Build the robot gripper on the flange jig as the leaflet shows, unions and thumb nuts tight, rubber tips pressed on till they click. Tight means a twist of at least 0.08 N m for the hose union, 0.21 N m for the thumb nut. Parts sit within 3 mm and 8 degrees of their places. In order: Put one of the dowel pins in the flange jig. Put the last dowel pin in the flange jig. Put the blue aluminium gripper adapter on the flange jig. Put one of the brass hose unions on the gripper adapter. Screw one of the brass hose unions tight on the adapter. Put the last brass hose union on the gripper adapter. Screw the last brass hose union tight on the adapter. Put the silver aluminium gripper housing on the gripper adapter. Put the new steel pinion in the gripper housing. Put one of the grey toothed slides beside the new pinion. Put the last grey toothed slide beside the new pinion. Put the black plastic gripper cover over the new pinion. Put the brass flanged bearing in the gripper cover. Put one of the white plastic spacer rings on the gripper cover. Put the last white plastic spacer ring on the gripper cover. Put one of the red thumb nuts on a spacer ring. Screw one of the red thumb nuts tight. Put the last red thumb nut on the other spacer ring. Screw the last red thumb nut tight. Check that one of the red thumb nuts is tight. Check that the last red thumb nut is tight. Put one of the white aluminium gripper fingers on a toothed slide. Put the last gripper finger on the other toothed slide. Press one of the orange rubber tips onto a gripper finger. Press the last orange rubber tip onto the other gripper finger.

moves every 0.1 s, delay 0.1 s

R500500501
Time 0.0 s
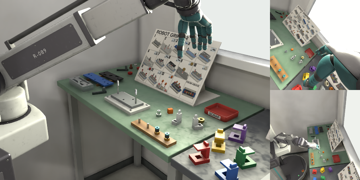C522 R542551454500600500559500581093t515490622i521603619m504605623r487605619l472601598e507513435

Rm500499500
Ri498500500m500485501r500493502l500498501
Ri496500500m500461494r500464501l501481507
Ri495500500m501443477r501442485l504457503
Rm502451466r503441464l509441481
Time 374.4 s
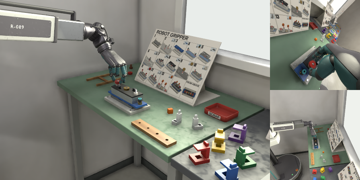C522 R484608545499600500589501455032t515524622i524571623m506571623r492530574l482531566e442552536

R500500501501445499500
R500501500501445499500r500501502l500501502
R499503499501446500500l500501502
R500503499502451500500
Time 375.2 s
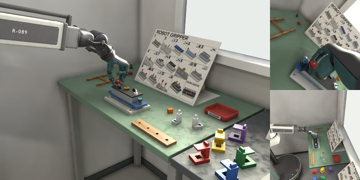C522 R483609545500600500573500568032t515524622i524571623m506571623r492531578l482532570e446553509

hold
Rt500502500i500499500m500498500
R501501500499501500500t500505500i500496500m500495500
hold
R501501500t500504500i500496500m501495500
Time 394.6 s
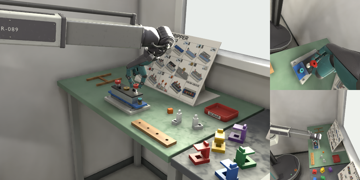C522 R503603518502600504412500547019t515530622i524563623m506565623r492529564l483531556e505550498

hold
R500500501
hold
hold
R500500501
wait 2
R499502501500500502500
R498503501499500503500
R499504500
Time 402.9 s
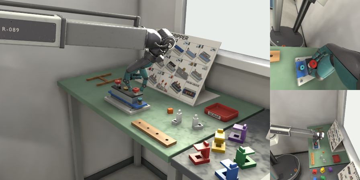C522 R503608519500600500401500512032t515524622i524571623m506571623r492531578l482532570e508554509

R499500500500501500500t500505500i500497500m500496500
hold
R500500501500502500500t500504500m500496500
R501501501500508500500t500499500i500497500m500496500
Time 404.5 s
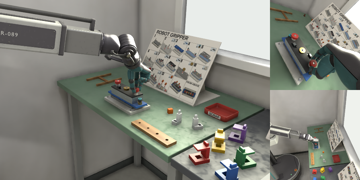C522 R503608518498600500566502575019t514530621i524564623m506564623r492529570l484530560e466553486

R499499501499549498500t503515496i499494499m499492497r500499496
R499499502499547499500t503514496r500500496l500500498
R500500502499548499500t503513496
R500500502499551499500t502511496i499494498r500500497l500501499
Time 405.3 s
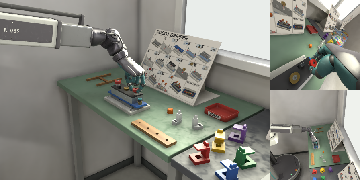C522 R503608518500600501571501429019t515530622i524565622m506563623r492528564l483531556e460553518

R502499501499557500500
R502500501498557501500m500492497
R501500501499557501500t502515495
R501499500499549501500t502514495i499495498m500493497
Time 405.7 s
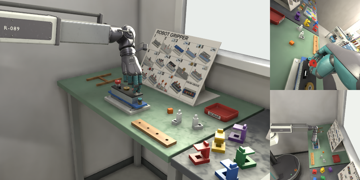C522 R503608519501600501495501400019t514530622i524565623m506563623r492528564l483531556e478554531

R501499500499528501500t502513496i499495499
Rt502513496m500494497
Rt503514495m500493497
hold
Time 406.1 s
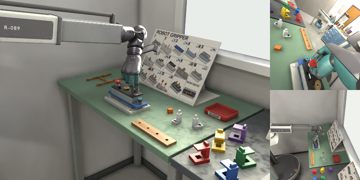C522 R503608519500600500481500402020t514529622i524564623m506563622r492528564l483531556e484554532

R501499500t502509497i499497499m500496498
R501496500t500501500i500499500m500499500r500500499
R501494500500498500500t500499500i500501500m500501500r500500499
R501495500500495500500r499500500
R500499500500485500500t501500500i500501500m500501500r499500500
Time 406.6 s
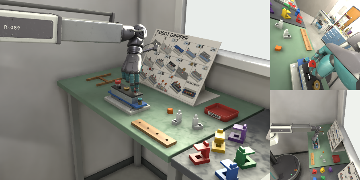C522 R503607519500600500487500401023t513527622i524565623m506565623r492528564l483531556e484553532

R500501500500466500500t500499500i500502500m500501500r500500499
R500501500500450500500t500496500i500504500m500504500r501500500
R500500501500443500500m500504500
R500500501500442500500m500504500r500500501l500500501
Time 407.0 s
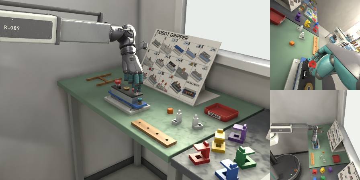C522 R503607519499600500546501411029t514524622i524569623m506568623r493528565l483531557e468552527

R500500501501442499500t501499500i500501500r499500503l500499505
R500500500501442499500t501500500i500501500r499502507l499500509
R499500500501442499500r499501507l500500505
R499500500501444500500i500501500l500501508
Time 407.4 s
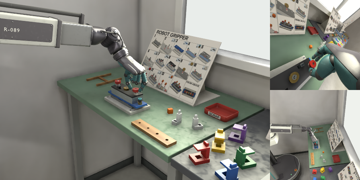C522 R503607519498600499597501477032t514524622i524570623m506571623r492530572l482531563e456552508

R500499500501447499500r499501503l500501506
R501499500502451499500r500501503l500501506
R502499500502451500500r500501503l500501502
R502500500502452500500r500501502l500501502
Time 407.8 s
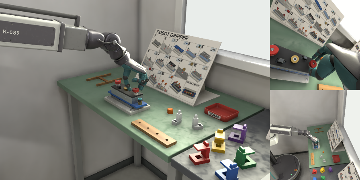C522 R502607519499600498586502550032t514524622i524571623m506571623r492531577l482531569e459551492

R501500501502450500500
R501500501501446501500
R501499501501443501500
R501499501502442501500
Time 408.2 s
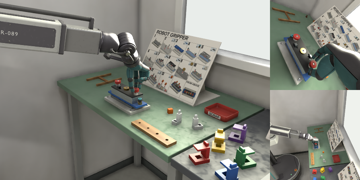C522 R503607519501600498525502597032t514524622i524571623m506571623r491532578l482532570e476552484

R501500500501442502500
R502500500501441502500
R502500500500441502500
R501501500500442502500
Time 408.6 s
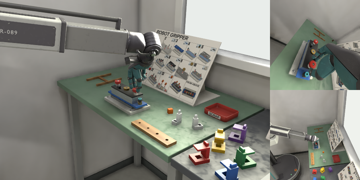C522 R503607519501600500435501576032t514524622i524571623m506571623r491532578l482532570e498552491

R500502500500442502500
R500503501499442501500
R501503502499455501500
R501501502499478502500
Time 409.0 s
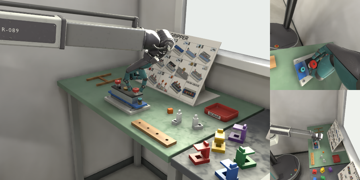C522 R503608519501600500402501518032t514524622i524571623m506571623r491532578l482532570e508554507

hold
hold
Rt501502500m500498500
Rt501505500i500497500m500495500
hold
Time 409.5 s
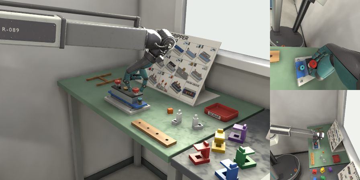C522 R503608519500600500401500513030t515525622i524571623m506569623r491532578l482532570e508554509

R501500500500502500500t500504500i500497500m500495500
R500500500500508500500t500499500i500497500
R500500500500517500500i500496500
R500501500500533500500m499500500
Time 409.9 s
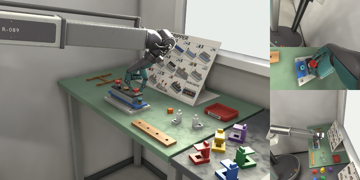C522 R503608519500600500402500521024t515526622i524566623m506564623r491532578l482532570e508554506

R500501500500548500500t501511497i499498499m500495498r500499499l501500500
R500500500500556499500t502521493i499494498m500490496r500499496l501499497
R501499501500557499500t503526490i498490497m499486494l502499496
R500498501500557499500t504524491r500499496
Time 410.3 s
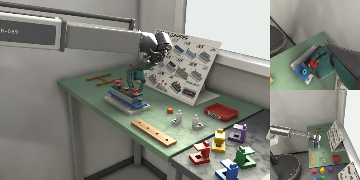C522 R503609519500600499448501585019t514529621i524564622m506563622r492531575l482531567e498554490

R500499501501557499500i498490497r500499496l502500496
R500499501501558499500t503522491m500489495r500499496l501499496
R500499501500557499500t503521492i499491498m501491496r500499496l501499496
R499499501500557499500t503520493m501491497r500499496l501500496
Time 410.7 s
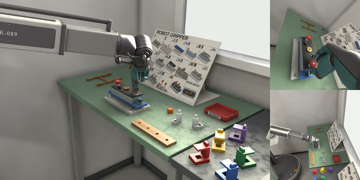C522 R503609519499600499519501598018t515530621i523564622m505562622r492530572l483530563e476553484

R499499501500556498500t503518493i499492498m500492497r500499496l501500497
R499499501500553498500t503517494r500499496l500500498
R499499501499549499500t503515495i498493498r500499496l500500498
R500499502499548499500t503514496m500492497r500500496
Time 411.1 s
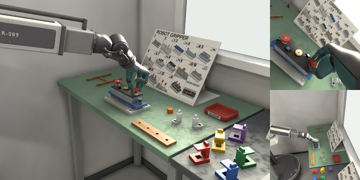C522 R503609518498600500584501554019t514530621i524565622m505563623r492528568l483530559e459553492

R500499502499548499500t503513496l500501499
R500499501499550499500
R500499501498554499500r500501497
R501499501498556499500t502513496
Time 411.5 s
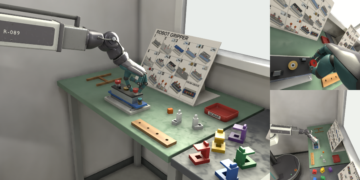C522 R503608518498600501597502474019t515530622i524566622m505563623r492529565l483531557e456553508

R501499501498557499500
R501499501498557500500
R501499501499557500500
R501500501499558500500
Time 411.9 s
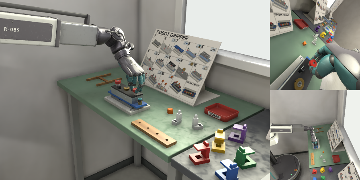C522 R503608519500600501545501410019t514530622i523565622m505563623r492529564l483531557e468553526

R501500501499557501500
R501499501499548502500t502514495m501494497
R501499501499526502500
R501499500499508501500
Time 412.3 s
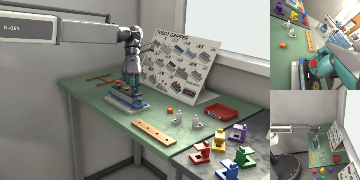C522 R503609519500600501483501401019t514530622i523565622m506563623r492529564l483531557e484554532

Rt503512496i499494499
Rt503510497i499495499m499494498
R501498500t502506498i500497499m500497499r500500499
R501496500t500501500i500499500m500499500r500500499
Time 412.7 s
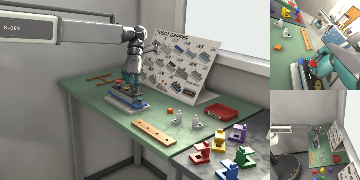C522 R503608519500600500481500402020t514529622i523565622m506564623r492529564l483531557e485554532

R501495500500499500500t500499500i500501500m501500500r499500500l499500500
R501496500500496500500m500501500r499500500l500500499
R500498500500485500500i500501500r501500500l501500500
R500499500500465500500t500500499i500501500m500501500r501500500l501500500
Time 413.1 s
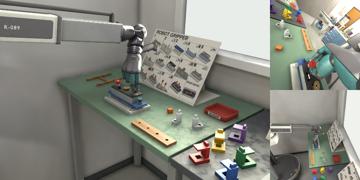C522 R503607519500600500491500400023t513528622i523566622m506566623r492529564l482531556e482553532

R500500501500450500500t500497500i500504500m500503499
R500500501500443500500i500502500m500503499
R500500500500441500500t500497500
R500500500501442499500t501498500m500503500r499500503l500500502
